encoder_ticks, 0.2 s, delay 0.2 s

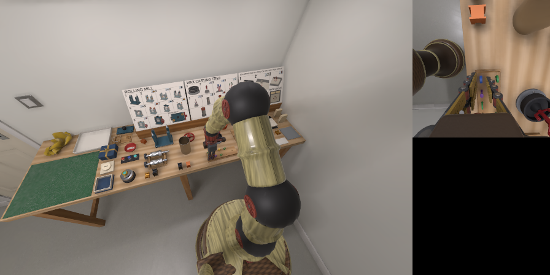R joints 1 13 34 104 1 29 -90, 513 -8 56, 0 0 -100, 100 -3 0, 23. Torso joints 255. Camera 50 169 890, 59 -19 -79, -30 -95 0
2061,2194,2433,3234,2054,2377,1022,23,255

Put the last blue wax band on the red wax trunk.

2060,2195,2433,3233,2051,2376,1026,0,255
